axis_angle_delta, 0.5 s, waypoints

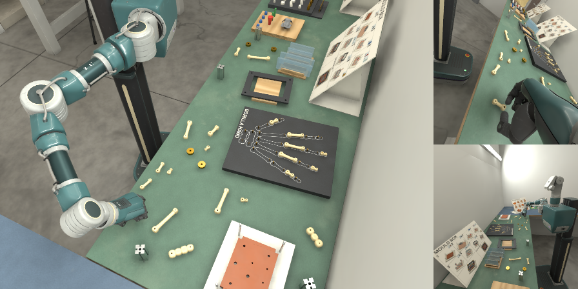R 129 -629 24, 0 -1 -100, 52 85 0, 6, tips 17 32 106, 18 62 107, 6 43 74, -10 40 66, -21 40 59. Base. Camera 439 -959 877, -10 59 -80, 99 16 -1

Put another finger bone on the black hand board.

position: 0.1 1.3 -1.0; gripper: 1.2; thumb: 0.0 -0.4 0.0; index: -0.1 0.4 0.0; middle: 0.0 0.0 -0.1; ring: 0.0 0.0 0.0; little: 0.0 0.0 0.0
base: 0.0 0.0 0.0
